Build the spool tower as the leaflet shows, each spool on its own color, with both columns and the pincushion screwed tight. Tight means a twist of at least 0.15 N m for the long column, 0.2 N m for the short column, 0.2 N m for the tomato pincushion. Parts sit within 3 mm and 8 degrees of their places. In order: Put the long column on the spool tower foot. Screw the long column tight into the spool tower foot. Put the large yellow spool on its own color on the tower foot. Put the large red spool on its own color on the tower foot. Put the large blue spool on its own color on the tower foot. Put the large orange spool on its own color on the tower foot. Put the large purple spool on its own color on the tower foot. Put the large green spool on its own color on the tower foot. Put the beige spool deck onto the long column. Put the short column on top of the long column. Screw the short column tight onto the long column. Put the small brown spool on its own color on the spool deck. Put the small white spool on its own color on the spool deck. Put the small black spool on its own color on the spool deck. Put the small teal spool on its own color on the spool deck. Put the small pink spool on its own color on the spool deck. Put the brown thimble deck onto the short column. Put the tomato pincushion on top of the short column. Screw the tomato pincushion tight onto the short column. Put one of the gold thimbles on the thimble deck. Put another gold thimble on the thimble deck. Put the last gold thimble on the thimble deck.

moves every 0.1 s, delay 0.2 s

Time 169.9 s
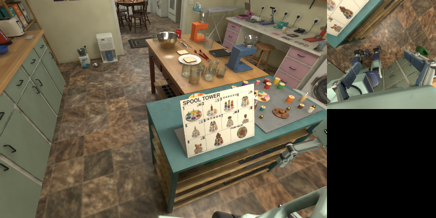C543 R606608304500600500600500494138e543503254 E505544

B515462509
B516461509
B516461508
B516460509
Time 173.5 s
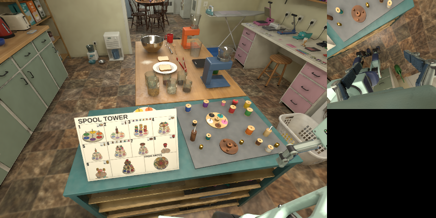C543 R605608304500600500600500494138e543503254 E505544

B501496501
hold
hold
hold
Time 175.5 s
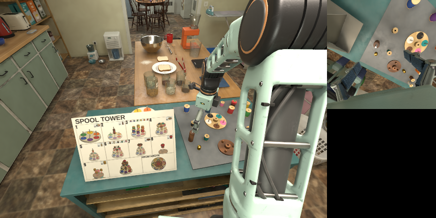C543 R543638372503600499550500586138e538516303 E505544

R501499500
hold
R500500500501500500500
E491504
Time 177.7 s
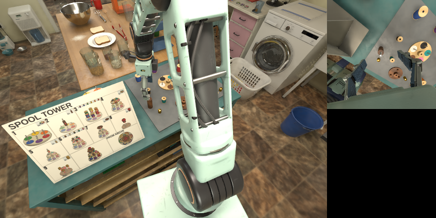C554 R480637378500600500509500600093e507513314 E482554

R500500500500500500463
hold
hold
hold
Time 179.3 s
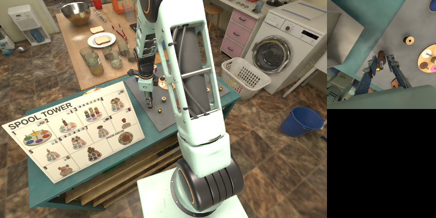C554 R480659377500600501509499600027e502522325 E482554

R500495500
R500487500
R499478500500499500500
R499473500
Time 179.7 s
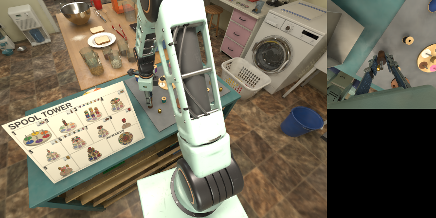C554 R480658377500600501509499600027e502521324 E482554

R498476501500498500500
R498482502
R499491502499499500500
R499497501
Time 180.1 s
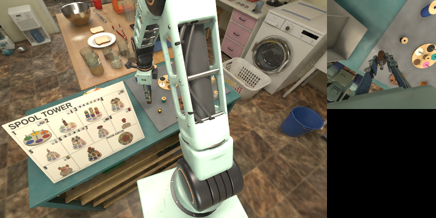C554 R480647378500600501507499600027e505517319 E482554

hold
hold
R498486500500497500500
R494472502500494500500
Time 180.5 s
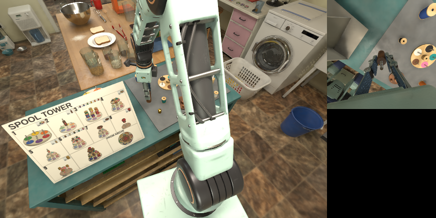C554 R479646378500600500506500600027e505516318 E482554

R486462506500490500500
R477460511500487500500
R467471517500486500500
R459486520500485500500
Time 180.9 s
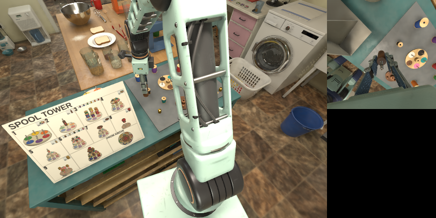C554 R475633380499600501495499600027e506513315 E482554

R454501521500485500500
R451509521500484500500
R450513516501484501500
R449514512501485501500
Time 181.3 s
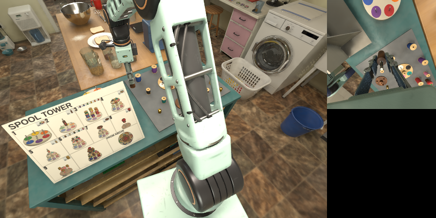C554 R454629389500600500469501595027e498522323 E482554

R449514507501485501500
R447515502501484501500
R446515498501484501500
R445514495501484501500
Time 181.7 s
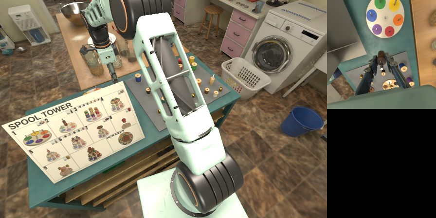C554 R434634392500600500450500587027e489532329 E482554

R447514494500487501500
R450516494500489501500
R461518495501493501500
R474517496501497501500
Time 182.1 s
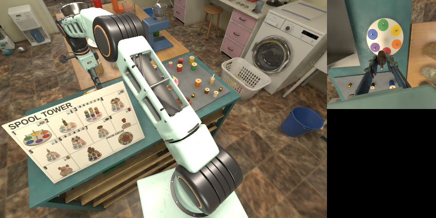C554 R410641389500600499432500573027e475547332 E482554

R486514498
R496511500
R500506501
hold
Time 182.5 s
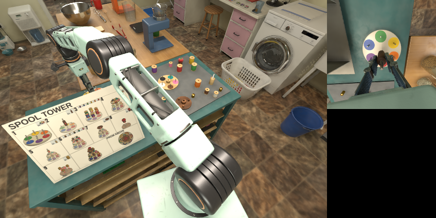C554 R401648388499600500429499570027e467560332 E482554

hold
hold
R499503500
R498507500
R499508500
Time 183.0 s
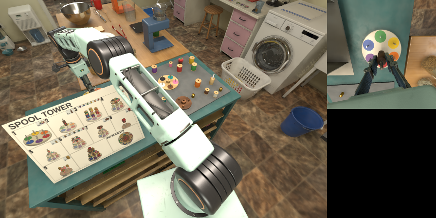C554 R400649388499600500429499570027e467560332 E482554

R500507500500499500500
R500510500
R500512501
R500508501
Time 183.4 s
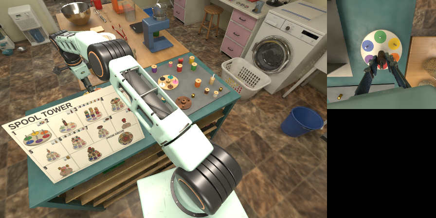C554 R400652388499600500428499570027e466562333 E482554

hold
R500501501
hold
R500501501500503500500
R500501501500519500500
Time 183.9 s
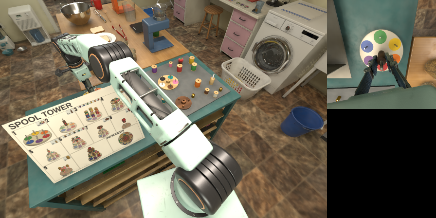C554 R400655388499600500428499570027e466564333 E482554

R500501500500536500500
R500501500500547500500
R500501500500553500500
R500501501500555499500
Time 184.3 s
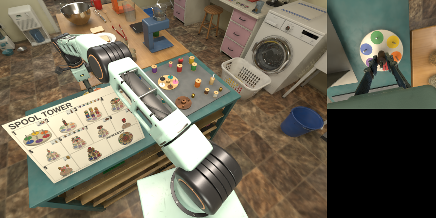C554 R400655388499600500450500587027e465564332 E482554

R500500501500554499500
R500500501500555500500
R500500501500554500500
R500500501500554500500
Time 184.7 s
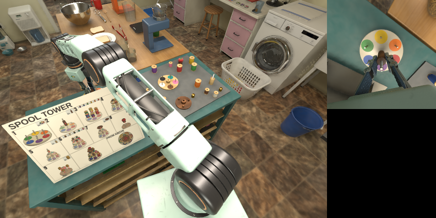C554 R400655388500600500529500596027e463564330 E482554

R500500501500554500500
R500500501501554500500
R500500501501555500500
R500500501500555500500
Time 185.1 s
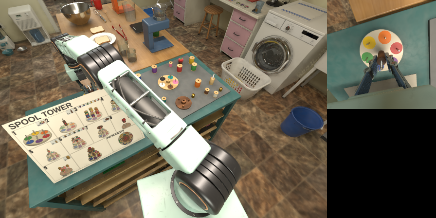C554 R400655388500600500594500534027e460564328 E482554

R500500501500555500500
R500500501500555500500
R500500500500554500500
R500500500500555499500
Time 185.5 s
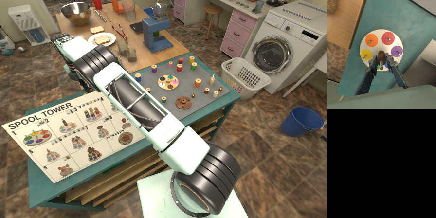C554 R400655388500600500588500453027e459565326 E482554

R500500501500554499500
R500500501500555500500
R500500501500554500500
R500500500500555500500
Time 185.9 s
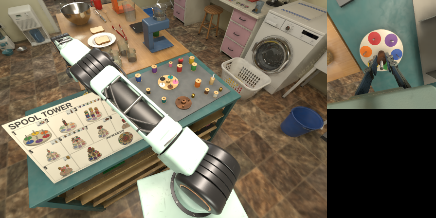C554 R400655388501600499534499406027e457566325 E482554

R500500500500553499500
R500500500500543499500
R500501500500534500500e493504493
R500501500500523500500e491505490
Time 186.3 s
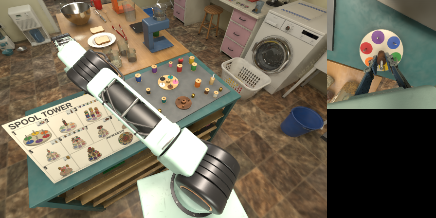C554 R400655388500600499455499411027e456567323 E482554

Re495504494
hold
hold
hold
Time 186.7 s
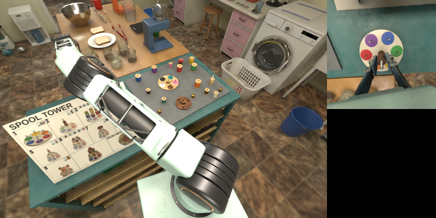C554 R400656388500600499426499432027e453569321 E482554

R500500500500500500514
R500499500500497500508
R500499500500482500500
R500499500501464500500
R500499500501453500500
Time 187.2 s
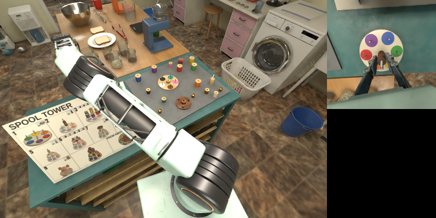C554 R400656388500600499428499431033e453569321 E482554

R500499500500448499500
R501500501500447499500
R500501500500446500500
R500500499500446500500
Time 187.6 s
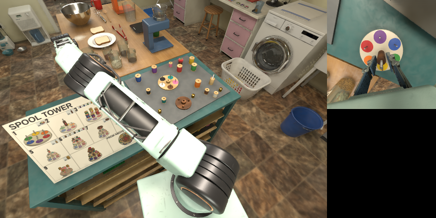C554 R400655388501600500485500401035e454568322 E482554

R500499500500446500500
R500499501500445500500
R500500500500446500500
R500500499499447500500
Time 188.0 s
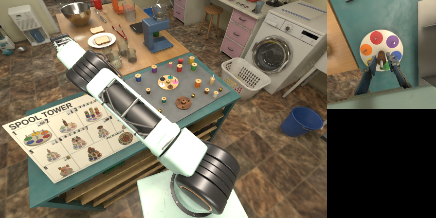C554 R400655388501600500563500422035e456566323 E482554

R500500500499446500500
R500501500500446500500
R501500500500445500500
R500500500500446500500
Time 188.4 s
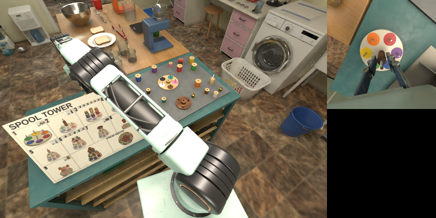C554 R400655388500600500600500504035e458565326 E482554

R500500501500446500500e502500502
R500500501500446500500e502500502
R500500500500445500500e504499503
R500500500500445500500
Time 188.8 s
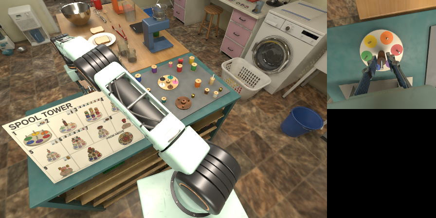C554 R400655388500600501572499569035e460565327 E482554

R500500500500445500500
R500500500500445500500
R500500500500447500500
R500500500500447500500
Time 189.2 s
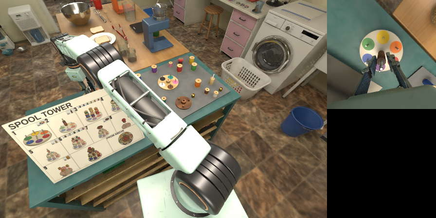C554 R400655388500600501496499600035e462564329 E482554

R501500500500445500500
R500500499500446500500
R500500500500446500500
R500501500500446500500
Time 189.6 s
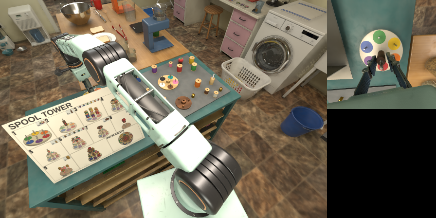C554 R400655388499600500424499565035e464564331 E482554

R500501500500446500500
R500500500500446500500
R499499500500448500500
R500500500500463500500
